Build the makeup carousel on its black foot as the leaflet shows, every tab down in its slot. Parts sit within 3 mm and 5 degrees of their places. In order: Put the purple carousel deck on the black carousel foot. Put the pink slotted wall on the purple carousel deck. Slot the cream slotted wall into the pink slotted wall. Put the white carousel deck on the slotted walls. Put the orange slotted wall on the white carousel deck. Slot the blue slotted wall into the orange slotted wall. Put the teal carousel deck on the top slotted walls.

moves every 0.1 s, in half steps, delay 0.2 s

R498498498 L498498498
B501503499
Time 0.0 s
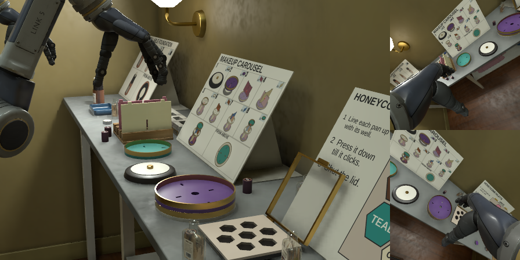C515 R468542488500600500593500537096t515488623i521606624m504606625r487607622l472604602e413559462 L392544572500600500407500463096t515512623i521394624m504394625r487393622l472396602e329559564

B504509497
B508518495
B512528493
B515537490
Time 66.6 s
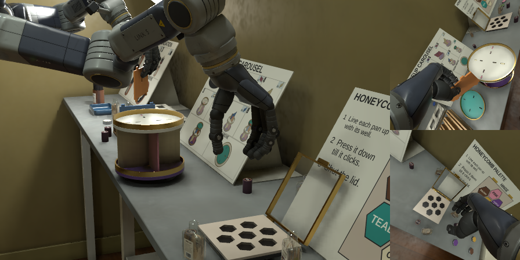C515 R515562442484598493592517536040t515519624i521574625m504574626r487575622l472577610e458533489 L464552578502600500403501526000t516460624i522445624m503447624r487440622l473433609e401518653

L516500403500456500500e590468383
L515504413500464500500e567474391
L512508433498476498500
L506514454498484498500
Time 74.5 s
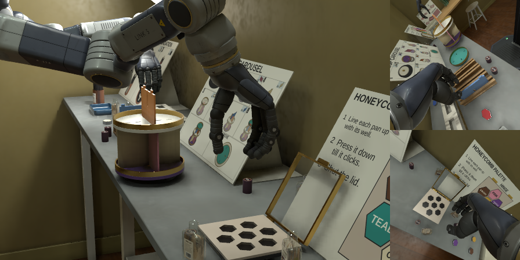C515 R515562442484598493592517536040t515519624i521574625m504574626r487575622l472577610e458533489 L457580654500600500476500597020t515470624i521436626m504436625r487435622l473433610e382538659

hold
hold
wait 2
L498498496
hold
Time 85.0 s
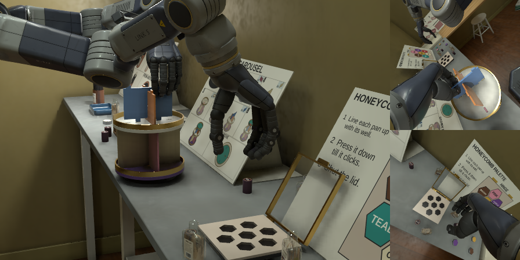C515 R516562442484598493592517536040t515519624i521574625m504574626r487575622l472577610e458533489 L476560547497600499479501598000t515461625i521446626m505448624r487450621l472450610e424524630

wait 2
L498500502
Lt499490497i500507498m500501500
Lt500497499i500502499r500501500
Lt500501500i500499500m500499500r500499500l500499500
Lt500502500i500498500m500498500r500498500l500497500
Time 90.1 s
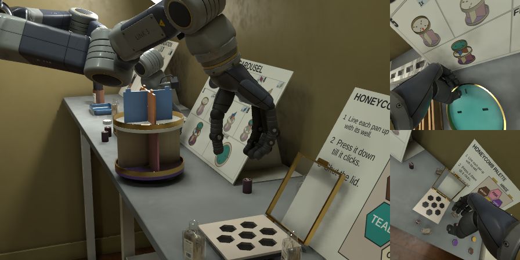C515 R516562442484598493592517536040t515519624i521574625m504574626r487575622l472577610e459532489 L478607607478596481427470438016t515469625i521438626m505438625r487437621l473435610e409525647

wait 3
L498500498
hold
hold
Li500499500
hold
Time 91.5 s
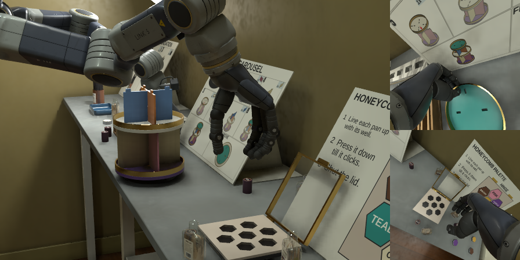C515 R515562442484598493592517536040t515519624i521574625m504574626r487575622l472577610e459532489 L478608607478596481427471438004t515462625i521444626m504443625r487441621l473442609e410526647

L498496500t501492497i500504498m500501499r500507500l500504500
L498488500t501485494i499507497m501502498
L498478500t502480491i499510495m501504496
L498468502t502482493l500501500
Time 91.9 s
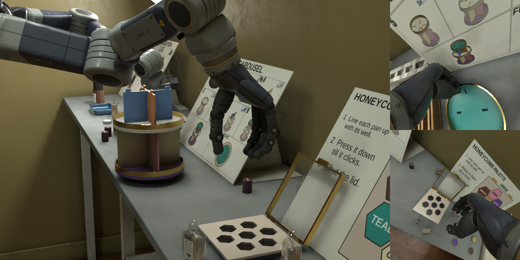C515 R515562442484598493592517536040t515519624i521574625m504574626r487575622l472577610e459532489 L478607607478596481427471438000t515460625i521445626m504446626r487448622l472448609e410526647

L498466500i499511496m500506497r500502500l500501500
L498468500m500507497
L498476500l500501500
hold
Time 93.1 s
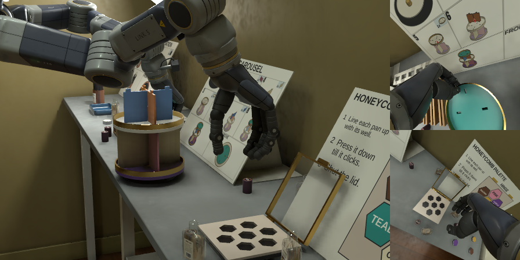C515 R516562442484598493592517536040t515519624i521574625m504574626r487575622l472577610e459533489 L478593606477596481428470438000t515459624i520445626m504446625r487452622l472450609e409519648

L516400477e516452481
L520400476498504500500e516458479
L522406474498504500500e516460475
L521406466498504500500e521460468
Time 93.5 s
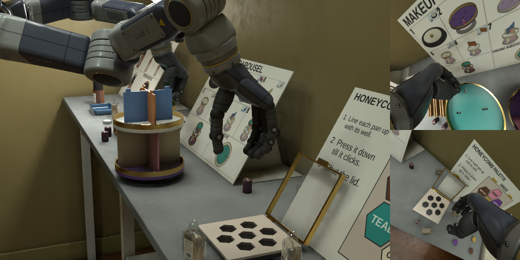C515 R515562442484598493592517536040t515519624i521574625m504574626r487575622l472577610e459532489 L482573601478596481427471439000t515459624i520445626m504446625r487452622l472450609e411509645

L520410456498506498500e523464464
L515422445498506498500e528470458
L510436433498506500500e530476452
L503456418498504500500t501483493i500512495m501505498e532482449
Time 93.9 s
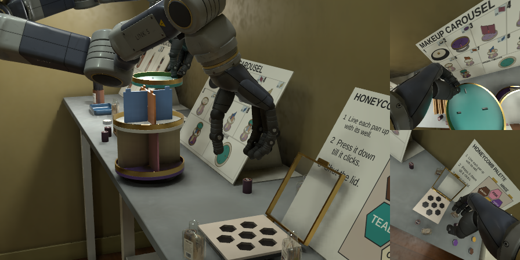C515 R516562442484598493591517536040t515519624i521574625m504574626r487575622l472577610e459533489 L487553593478596481424471442000t515459624i520445626m504446625r487452622l472450609e415500639

L496474407498504500500e533488447
L488488403498504498500e533494445
L482498404498504498500i499511496r501502499e529498446
L479506418
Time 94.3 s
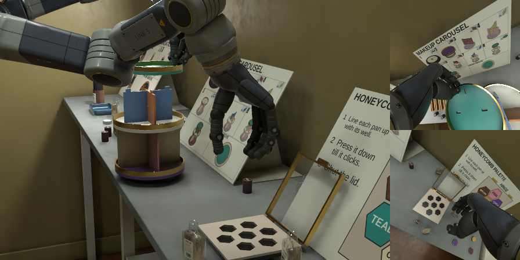C515 R516562442484598493592517536040t515519624i521574625m504574626r487575622l472577610e459532489 L487545574477595481422470445000t515459625i521446626m504446625r487452622l472450609e422496628

L481512436498502500500
L489520461
L496524482
L498516496
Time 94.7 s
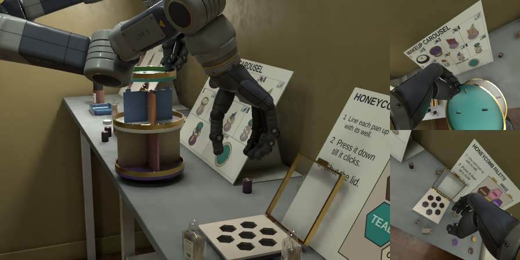C515 R515562442484598494592517536040t515519624i521574625m504574626r487575622l472577610e459533489 L484547557478596480421471447000t515459624i521446626m505446625r488452621l472450609e427496618

hold
hold
L496498502
hold
L498500502502498500500
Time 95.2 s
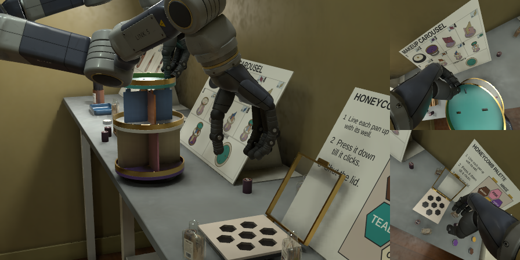C515 R516562442484598493591517536040t515519624i521574625m504574626r487575622l472577610e459533489 L484550556478595480421471447000t515459624i521446626m505446625r488452621l472450609e428498617

hold
L500504502502498500500
L498508504
L498508502
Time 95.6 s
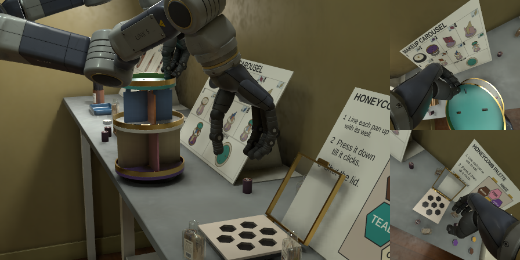C515 R516562442484598493592517536040t515519624i521574625m504574626r487575622l472577610e459533489 L484550556478596481421471446000t515459624i521446626m505446625r488452621l472450609e429498616

L498508502
L496508502
L496508502
hold
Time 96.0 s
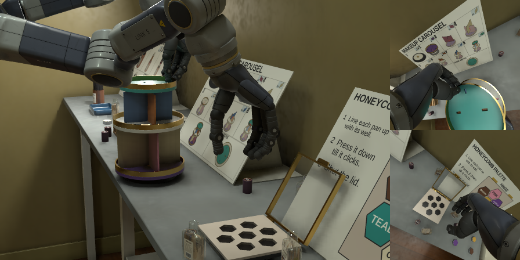C515 R516562442484598493591517536040t515519624i521574625m504574626r487575622l472577610e459533489 L484552556478596482421471445000t515459624i521446626m505446625r488452621l472450609e429499616

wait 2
Lt500491497i499506498m500503499
Lt500501500i500501500m500501500r500500501
Lt500502500i500498500m500498500r500498500l500498500
Lt500502500i500497500m500497500r500496500l500497500
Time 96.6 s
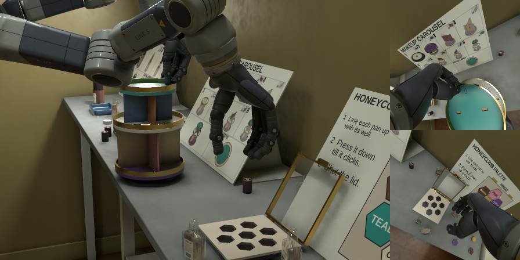C515 R516562442484598493592517536040t515519624i521574625m504574626r487575622l472577610e459533489 L484554556478596481421471445000t515460625i521446626m505446625r488452621l472450609e429499616

Lt500503500i500496500m500495500r500495499l500495500
Lt500508500i500492500m500492500r500488500l499490500
Lt500515500i500486500m500485500r500484500l499483500
Lt500516499i500484499r500481501l500481500
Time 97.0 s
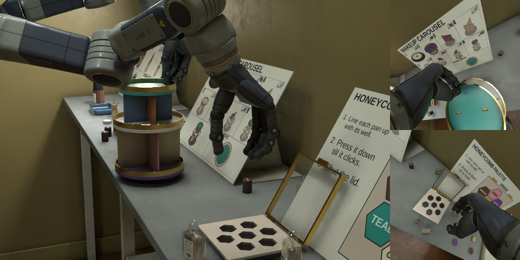C515 R516562442484598493592517536040t515519624i521574625m504574626r487575622l472577610e459533489 L484554556478596481421471445006t515463625i521442626m504442626r488448621l472446609e429499616

Lm500489500r500487500
Lr500491500l501491500
hold
hold
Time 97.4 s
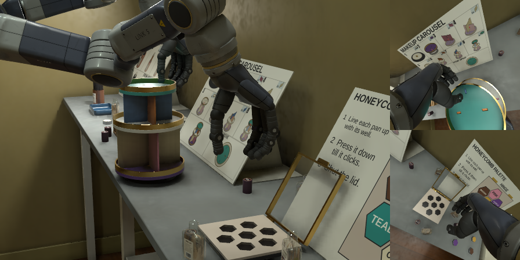C515 R516562442484598493592517536040t515519624i521574625m504574626r487575622l472577610e459533489 L484554556478596481421471445038t515479624i521426625m504427625r488428622l472426609e429499616

L496490502
L496472500e499486494
L491462509e494480501
L480466524e486480519
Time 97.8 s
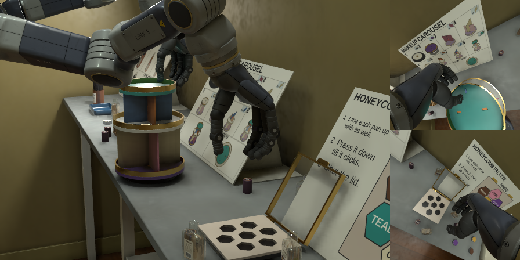C515 R516562442484598493591517536040t515519624i521574625m504574626r487575622l472577610e459533489 L484552556478596481421471445040t515480624i521425625m504425625r488425622l472423609e429499616

L466472545e474482542
L452472566e461482563
L443472581e449486576
L440474589e447504580
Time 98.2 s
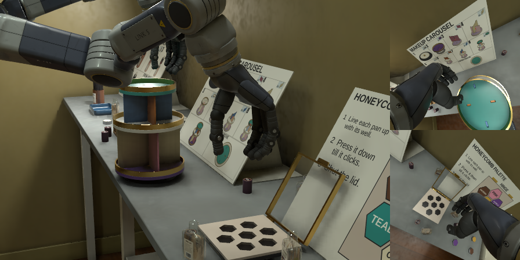C515 R516563442484598494591517536040t515519624i521574625m504574626r487575622l472577610e459533489 L479545563478596481421471445040t515480624i521425625m504425625r488425622l472423609e425494621

L442480587e451530576
L445484582e454542568
L454488568e461540553
L466490549e471528536
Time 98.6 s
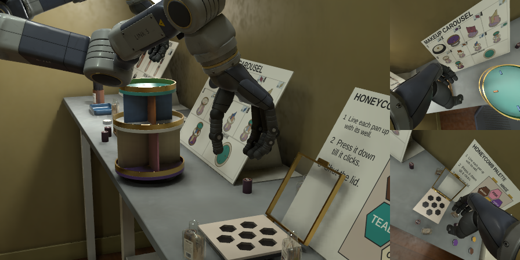C515 R515562442484598494591517536040t515519624i521574625m504574626r487575622l472577610e459532489 L467540581479596481421472445040t515480624i521425625m504425625r488425622l472423609e414495638

L478494528
hold
L496498502
hold
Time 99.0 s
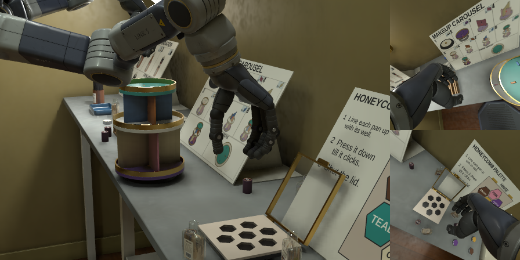C515 R515562442484598493592517536040t515519624i521574625m504574626r487575622l472577610e459532489 L461538591478596481421471445040t515480624i521425625m504425625r488425622l472423609e406501648

hold
hold
hold
hold
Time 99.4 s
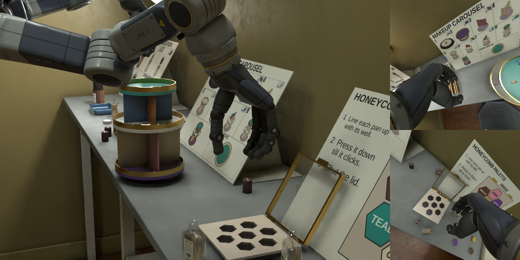C515 R516562442484598493591517536040t515519624i521574625m504574626r487575622l472577610e458532489 L461538591478596481421471445040t515480624i521425625m504425625r488425622l472423609e406501648

hold
L498500500
hold
hold
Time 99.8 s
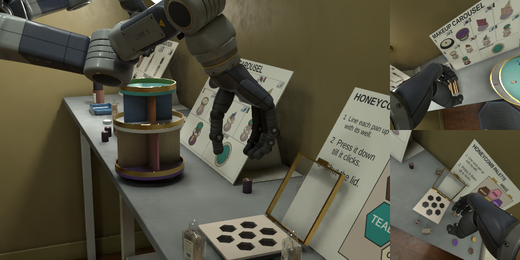C515 R515562442484598493592517536040t515519624i521574625m504574626r487575622l472577610e458532489 L461538591478596481421471445040t515480624i521425625m504425625r488425622l472423609e406501648

done
